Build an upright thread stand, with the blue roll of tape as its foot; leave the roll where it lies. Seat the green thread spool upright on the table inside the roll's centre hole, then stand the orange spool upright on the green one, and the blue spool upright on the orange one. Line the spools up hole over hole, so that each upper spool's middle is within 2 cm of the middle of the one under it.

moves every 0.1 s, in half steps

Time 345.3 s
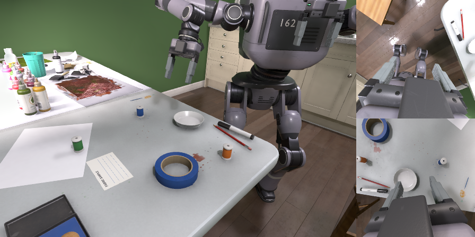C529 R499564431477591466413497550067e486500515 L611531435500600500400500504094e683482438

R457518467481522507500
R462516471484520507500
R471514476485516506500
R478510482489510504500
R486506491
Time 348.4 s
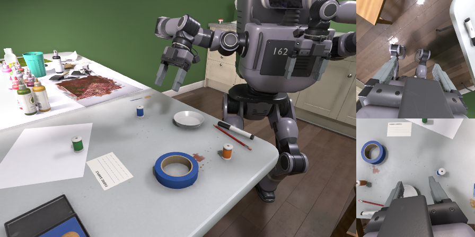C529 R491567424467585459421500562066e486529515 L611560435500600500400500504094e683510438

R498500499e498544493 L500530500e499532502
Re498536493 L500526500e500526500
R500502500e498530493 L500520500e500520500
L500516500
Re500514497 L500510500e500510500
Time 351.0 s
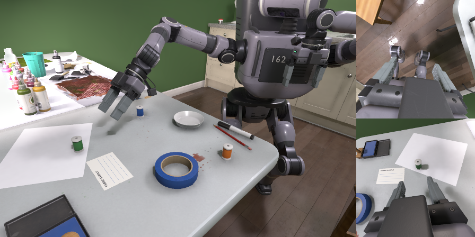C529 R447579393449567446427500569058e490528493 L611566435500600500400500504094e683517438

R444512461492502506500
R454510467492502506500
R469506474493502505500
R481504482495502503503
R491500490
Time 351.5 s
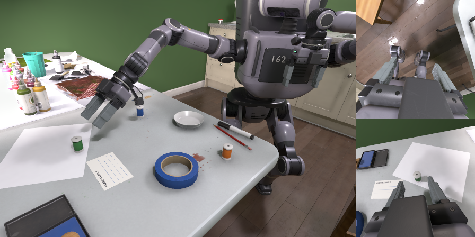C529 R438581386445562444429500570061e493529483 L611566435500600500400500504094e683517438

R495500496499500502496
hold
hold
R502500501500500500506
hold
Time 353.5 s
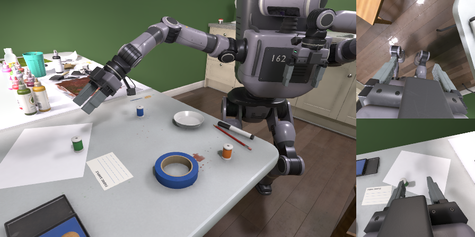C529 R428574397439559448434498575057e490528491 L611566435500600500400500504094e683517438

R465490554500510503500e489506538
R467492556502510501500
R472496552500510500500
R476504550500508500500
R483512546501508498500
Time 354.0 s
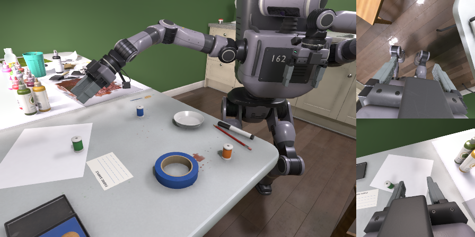C529 R420573411434559453440497580057e487532502 L611566435500600500400500504094e683517438

R489516538501506496500
R497520529501504496500
R503522521e493530520
R512524510500502497500e493538518
R518524500499500494500e494542511
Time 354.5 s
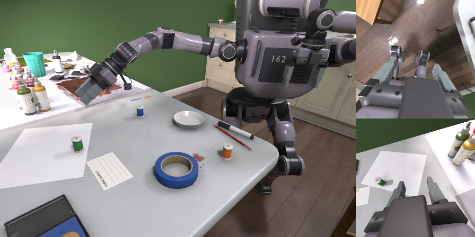C529 R420578418435561455443498582057e485540509 L611566435500600500400500504094e683517438

R525522489501496496500e496538502
R529520480500494497500
R534514471498494499500
R538506467498492499500
R541502464498492499500e500532484
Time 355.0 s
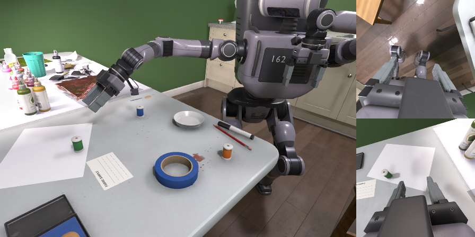C529 R428582413439563452438500579057e484550508 L611566435500600500400500504094e683517438

R542494459497492500500e501522483 Le501498498
R542490459497490503500
R546484455497488503500
R540474458496490505500e502510478
R534482466497492503500
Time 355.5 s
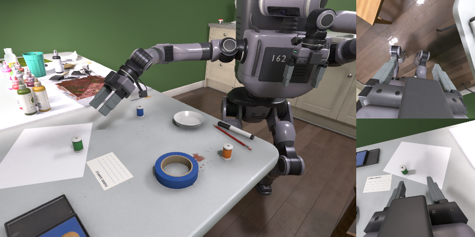C529 R439579402442560445432501573057e485555502 L611566435500600500400500504094e683517438

R530482470497494503500e501504483
R525484476497494503500
R518484481497496503500
R514490486
R510494491499498502500
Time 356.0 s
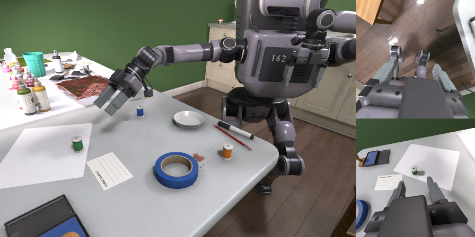C529 R445576396443558442429500570057e485557498 L611566435500600500400500504094e683517438

hold
R500500500
hold
hold
R495504496500500500503
R491508492
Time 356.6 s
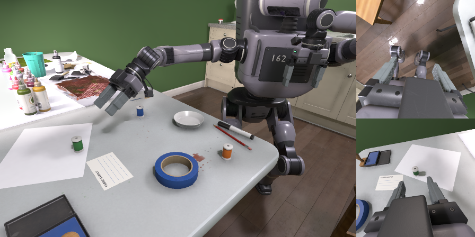C529 R445576395443557441428500570057e486557498 L611566435500600500400500504094e683517438

R484516484e504506483
R479520478500500500497
R475524471
R470526470500500500493
R467524470
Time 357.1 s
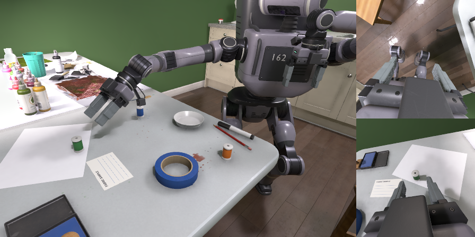C529 R438582388443558441428500570053e488561491 L611566435500600500400500504094e683516438

R467524470500500500497
R470524470
R473526470
R473526470
R472526471
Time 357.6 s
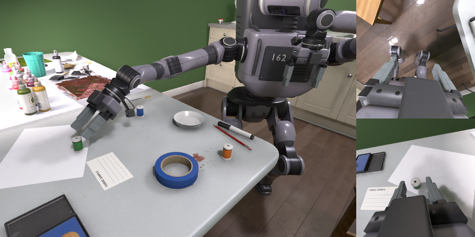C529 R430588380443558441428500570052e493564478 L611566435500600500400500504094e683516438

R473526473
R478524476
R484518482
R489512488
R494506495
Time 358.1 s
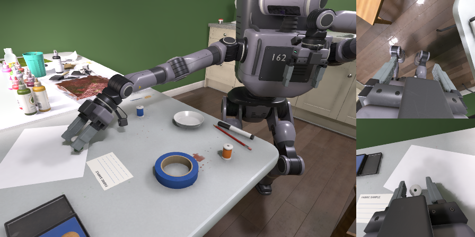C529 R426593375443558441428500569052e500563466 L611566435500600500400500504094e683516438

R497502497
hold
hold
R503500503500500500496
R507502504
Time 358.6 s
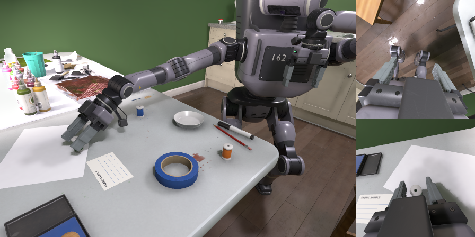C529 R426593376443558441428500569052e500563466 L611566435500600500400500504094e683516438

R509502505
R507500504
R503498503500500500496
R502500501
hold
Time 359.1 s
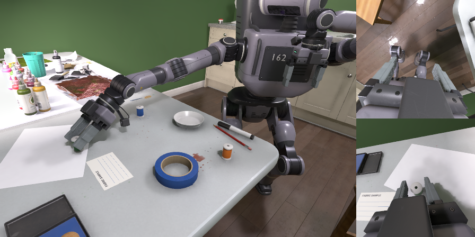C529 R427593376443558441428500570044e498564469 L611566435500600500400500504094e683516438

R500500500500500500496
hold
R500500500500500500496
hold
R500500500500500500496
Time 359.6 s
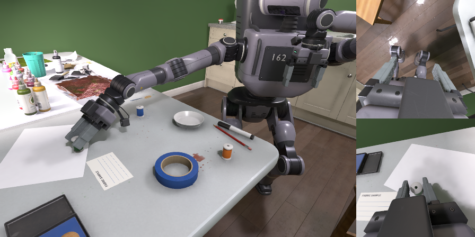C529 R427593376443558441428500570032e498564469 L611566435500600500400500504094e683516438

hold
R500500500500500500496
hold
R500500500500500500496
hold
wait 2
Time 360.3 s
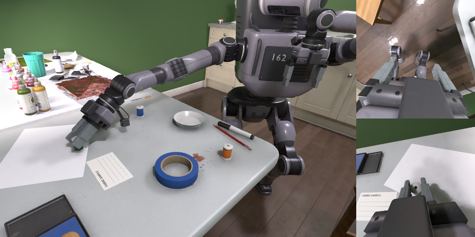C529 R427593376443558441428500570027e498564469 L611566435500600500400500504094e683516438

R500494500500500500496
R500486500
R500476503
R505468504
R507460504
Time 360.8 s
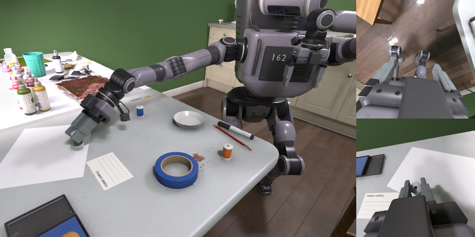C529 R428588377443558441428500570027e497563470 L611566435500600500400500504094e683516438

R512456502
R520460501500498500500
R532468496500494500500
R547482487500492500500
R561492480500490500500
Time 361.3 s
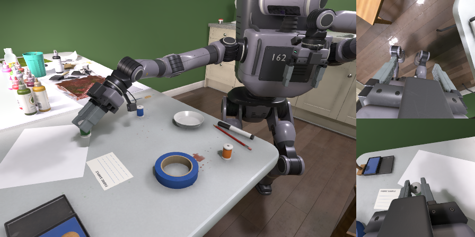C529 R436580375446557439425500567027e495561474 L611566435500600500400500504094e683516438

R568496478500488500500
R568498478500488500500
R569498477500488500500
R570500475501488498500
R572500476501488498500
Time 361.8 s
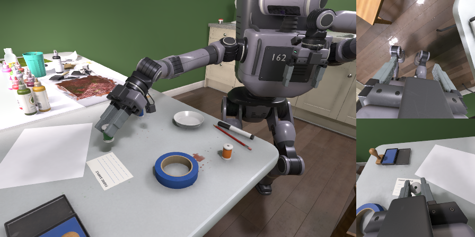C529 R455579369452558434419500558027e494563475 L611566435500600500400500504094e683516438

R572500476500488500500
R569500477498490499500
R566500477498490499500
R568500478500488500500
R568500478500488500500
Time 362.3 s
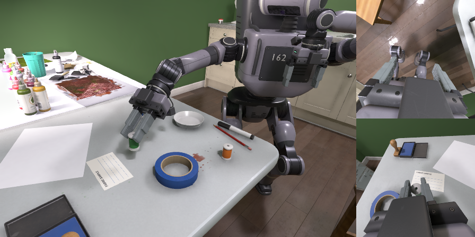C529 R473579363460557429413500550027e496565473 L611566435500600500400500504094e683516438

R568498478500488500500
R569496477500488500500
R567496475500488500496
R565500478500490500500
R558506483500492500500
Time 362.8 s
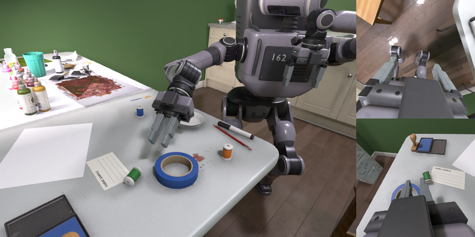C529 R490579357467557425409500541023e499566468 L611566435500600500400500504094e683516438

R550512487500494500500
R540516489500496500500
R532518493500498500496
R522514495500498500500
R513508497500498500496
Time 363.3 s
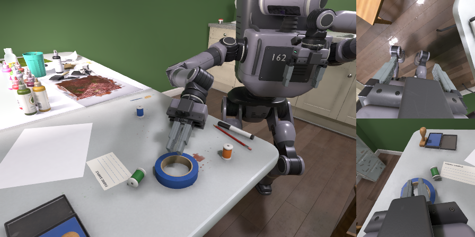C529 R499582355469557424408500538011e502568465 L611566435500600500400500504094e683516438

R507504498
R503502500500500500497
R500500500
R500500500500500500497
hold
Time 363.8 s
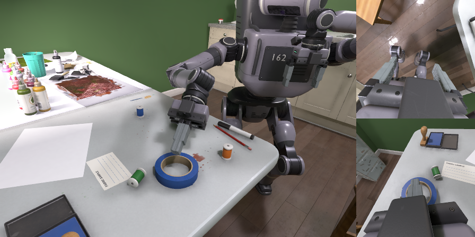C529 R500583355469557424407500538000e502568465 L611566435500600500400500504094e683516438

R493502499501500498509
R478506498504500498500
R463510498505500497523
R450516498507498498500
R442520498510498498537
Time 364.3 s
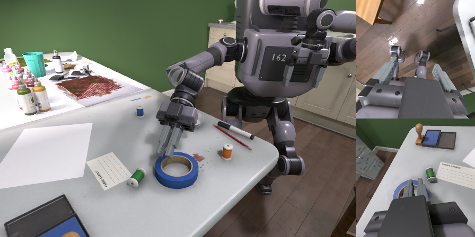C529 R491586354471561427407500537028e502567465 L611566435500600500400500504094e683516438

R437520497511498496500
R446518497508498496508
R456514497507500498500
R468510497504500498500
hold
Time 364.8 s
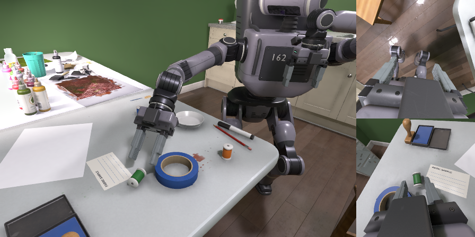C529 R479589354473567431407500536045e503565462 L611566435500600500400500504094e683516438

hold
hold
hold
R497504497
R495510493500500500503
R495514488
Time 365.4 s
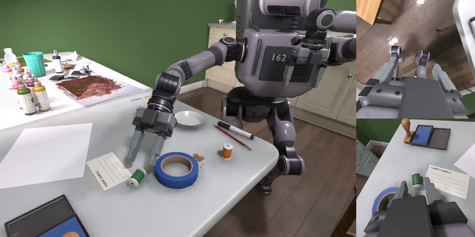C529 R479590353473567431407500536045e504565462 L611566435500600500400500504094e683516438

R494518485500500500496
R493518484
R493518481500500500496
R493518481
R494520482
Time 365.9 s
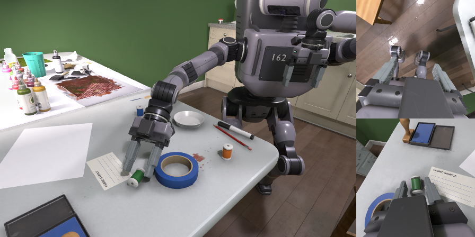C529 R477595348473567431407500536041e509565456 L611566435500600500400500504094e683516438

R495516488
R496510492500500500496
R498506496
hold
hold
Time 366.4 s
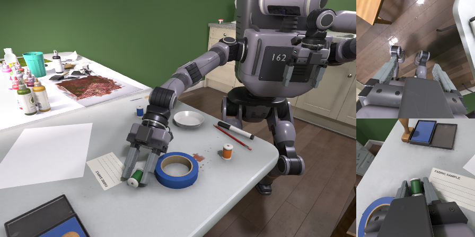C529 R476598346473567431407500536040e512564453 L611566435500600500400500504094e683516438

hold
hold
hold
R500500500500500500488
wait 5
R500500500500500500472
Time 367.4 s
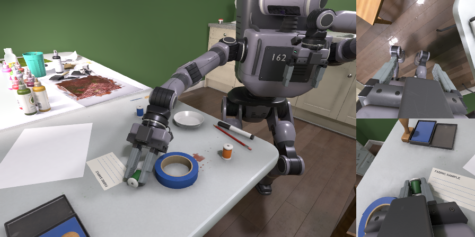C529 R476598346473567431407500536028e512564454 L611566435500600500400500504094e683516438

hold
hold
hold
hold
hold
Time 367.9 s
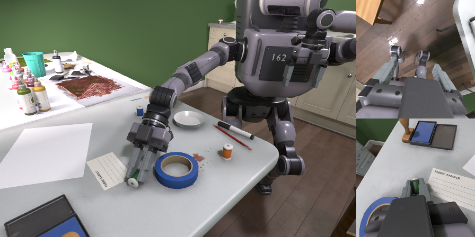C529 R476597346473567431407500536019e512564454 L611566435500600500400500504094e683516438

hold
hold
R497500503
R496490505502502501500
R497478510502504501500
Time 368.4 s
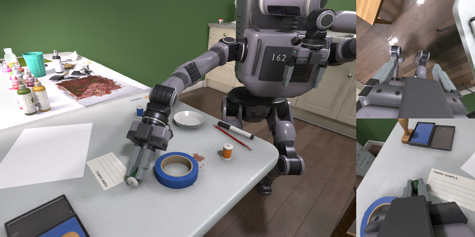C529 R476596347472567431407500537015e511564454 L611566435500600500400500504094e683516438

R498468512500504500500e485502511
R498472512500504500500
R498480509
R501486506500502500500
hold
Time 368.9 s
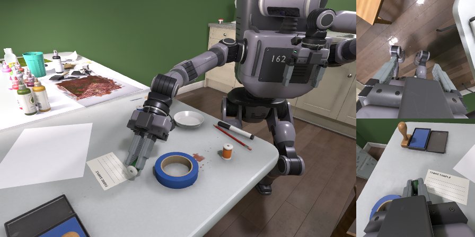C529 R476590350471567432408500540015e508564457 L611566435500600500400500504094e683517438

hold
hold
R502500504500502500500
R502500510500506500500
R502502517500512500500
R504502524500516500500
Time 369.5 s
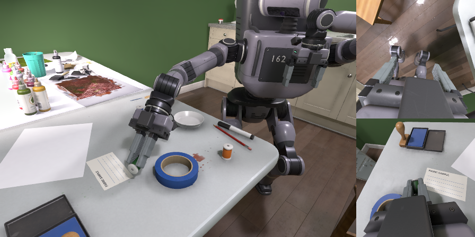C529 R476590351467567433410500544015e506564458 L611566435500600500400500504094e683517438

R505502535500520500500
R504502542500524500500
R506502546500528500500
R508502550500530500500
R508500553500530500500
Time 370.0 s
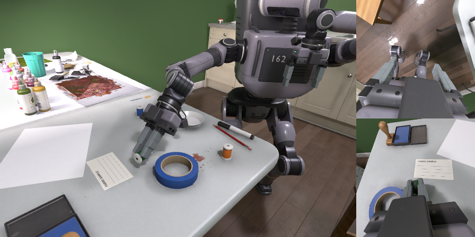C529 R478590363453567442422500563015e501567466 L611566435500600500400500504094e683517438

R508500553501530498500
R513500550501532498500
R517502548501532498500
R527502543500530500500
R536502538500530500500e506494489
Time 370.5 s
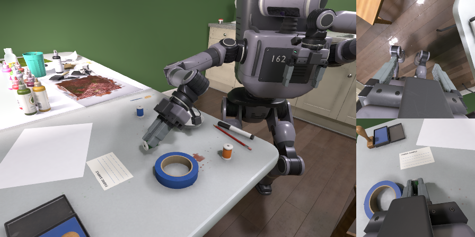C529 R482591376439567457443500582015e499568468 L611566435500600500400500504094e683517438

R544500534501532498500
R546498536501532498500e514486477
R546502536502530501500e514484477
R546502536500530500500e515484476
R547504537501532498500e518488476
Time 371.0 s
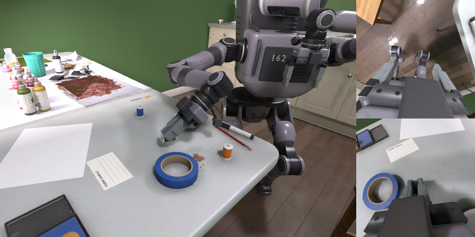C529 R494591385430567476468500595015e502565463 L611566435500600500400500504094e683517438

R545504537501532498500
R543508533500528500500e516488477
R535512529500524500500e510472482
R523518522500518500500e506470487
R513522513501512498500
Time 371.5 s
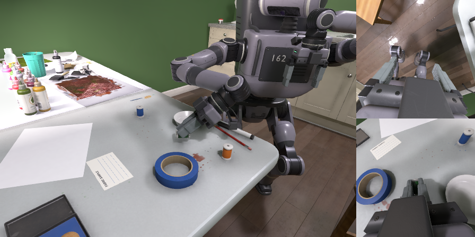C529 R503593394426567493491501600015e506560458 L611566435500600500400500504094e683517438

R506522508501508498500e504494495
R503516505
R503508503500502500500
hold
hold
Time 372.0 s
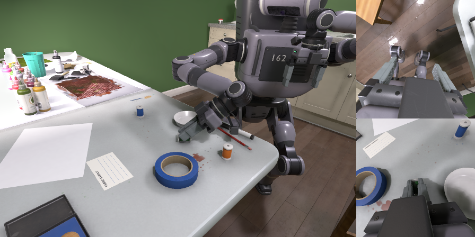C529 R504597395426567497495500600015e506560457 L611566435500600500400500504094e683517438

R500500500500500500514
R500500500500500500505
hold
hold
hold
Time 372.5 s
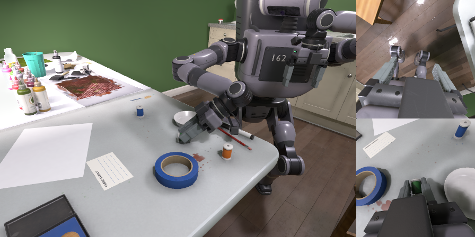C529 R505597395426567496495500600020e506560457 L611566435500600500400500504094e683517438

hold
R500500500500500500521
hold
hold
hold
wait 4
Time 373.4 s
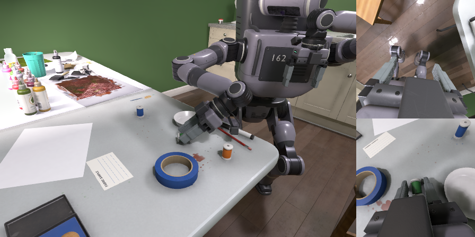C529 R505597395426567496495500600041e506560457 L611566435500600500400500504094e683517438

R500500500501500496500e496490502
R500500500501500493505
R499498502499500489500e492484506
R500498500500500484503
R500498500501500480500e490480509
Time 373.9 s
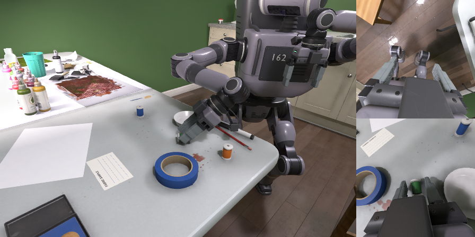C529 R505596395431572496495500600046e505556458 L611565435500600500400500504094e683516438

R500502500502500476500e487478510
R500498500501500470500
R502496501501500467500
R503496500501500467500
R504502501503500466500
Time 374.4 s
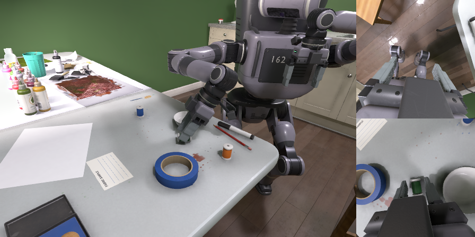C529 R505596395453588497495500600044e502553462 L611566435500600500400500504094e683518438

R504504501503500466500
R504504501501500464500
R504502501503500466505
R504502501501500467500
R506500499501500467500
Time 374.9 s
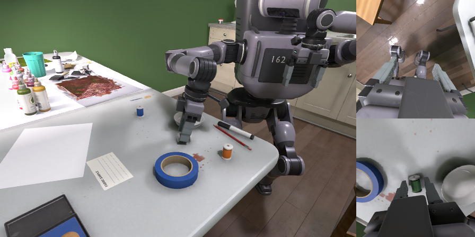C529 R506597395482598499495500600044e499554465 L611566435500600500400500504094e683518438

R503500500501500464500
R503500500501500464497
R504500501503500466500
R506500499503500466500
R506500499501500467500
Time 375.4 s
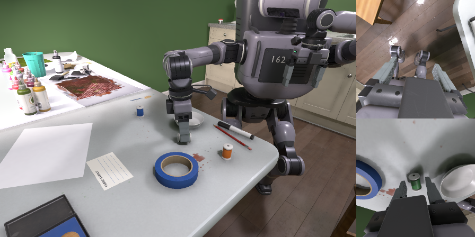C529 R507597395515599501495500600049e499555466 L611566435500600500400500504094e683518438

R503500503501500467500
R502500501503500466500
R503500500503500466500
R503500500501500467500
R503502500501500470500
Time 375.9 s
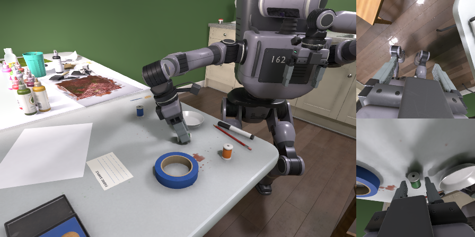C529 R508596395544590502495500600046e500557464 L611566435500600500400500504094e683518438

R501502498500500474496
R503502500499500479500
R502502501501500483500
R500504500503500487506
R501502498502500491500
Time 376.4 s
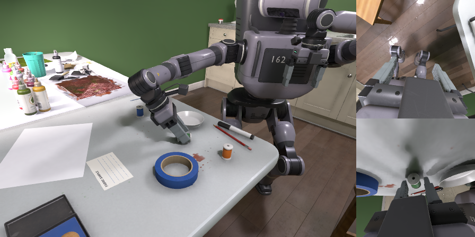C529 R509597395560580503496500600042e504558460 L611566435500600500400500504094e683518438

hold
hold
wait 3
R500498500500500500493
R503498500500500500484
hold
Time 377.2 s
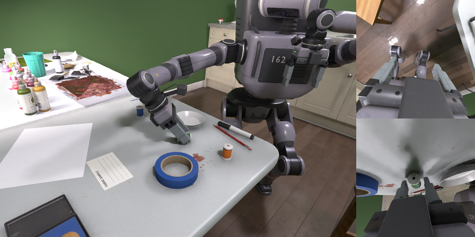C529 R509597395562579503495500600042e504558459 L611566435500600500400500504094e683518438

hold
hold
R500500500500500500474
hold
hold
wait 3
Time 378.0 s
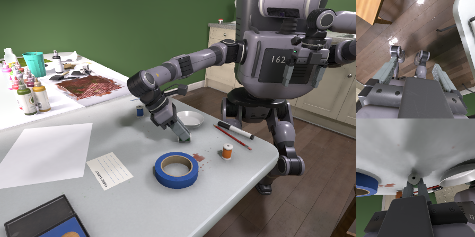C529 R509597395562579503495500600015e504558459 L611566435500600500400500504094e683518438

R498496499499500502500
R498492499499500504500
R498488499500500510500
R500484497500500513500
R495482496497498516500
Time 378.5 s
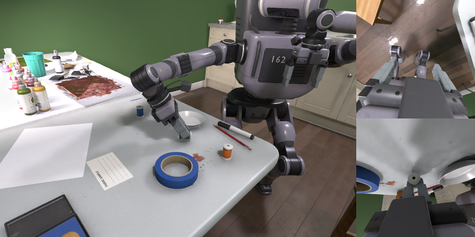C529 R509594395556583503495500600015e503557460 L611566435500600500400500504094e683518438

R494484495497496519500
R491490495498496522500
R491494492498494524500
R486498491497492529500
R488496490496490530500
